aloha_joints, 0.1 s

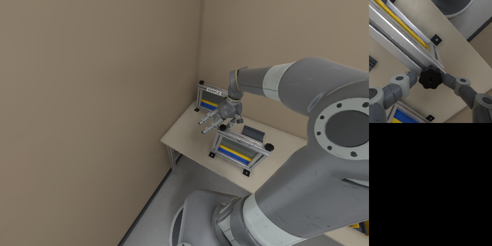R joints 43 5 51 115 -25 72 -120, 486 42 293, 0 0 -100, -35 94 0, 40, tips 0 -34 176, 30 122 160, 0 29 178, -30 124 157. Torso joints 805. Base. Camera 18 172 821, 64 12 -76, 19 -98 0
[0.753, 0.094, 0.890, 2.012, -0.428, 1.256, -2.103, 0.26, 0.000, -0.034, 0.176, 0.030, 0.122, 0.160, 0.000, 0.029, 0.178, -0.030, 0.124, 0.157, 0.805, 0.000, 0.000, 0.000]

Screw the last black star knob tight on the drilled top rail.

[0.748, 0.097, 0.888, 2.008, -0.434, 1.260, -2.078, 0.08, 0.000, -0.013, 0.171, 0.030, 0.121, 0.160, 0.000, 0.012, 0.171, -0.030, 0.122, 0.159, 0.805, 0.000, 0.000, 0.000]
